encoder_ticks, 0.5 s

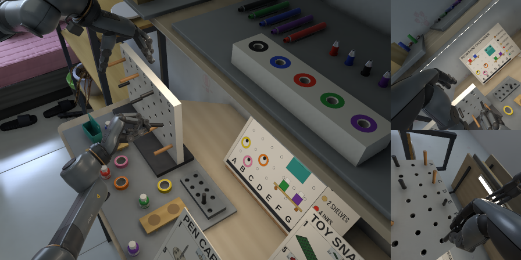R joints 50 56 -75 103 -60 -50 97, 648 -49 216, 95 1 -33, 27 55 79, 0, tips 16 38 122, 25 59 125, 6 46 122, -14 42 57. L joints 97 32 -53 83 63 -99 65, 630 -38 433, 0 0 -100, -100 0 0, 96, tips 17 13 122, 29 -106 123, 6 -107 125, -18 -107 121. Torso joints 730. Camera 476 -727 921, 30 62 -73, 90 -44 0
2621,2681,1191,3215,1370,1481,3146,0,16,38,122,25,59,125,6,46,122,-14,42,57,3152,2411,1440,2998,2764,919,2788,96,17,13,122,29,-106,123,6,-107,125,-18,-107,121,730

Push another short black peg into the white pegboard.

2653,2627,1168,3108,1093,1435,3267,0,19,45,121,24,51,122,6,45,122,-14,43,57,3151,2411,1440,2998,2764,920,2788,96,17,13,122,29,-106,123,6,-107,125,-18,-107,121,730
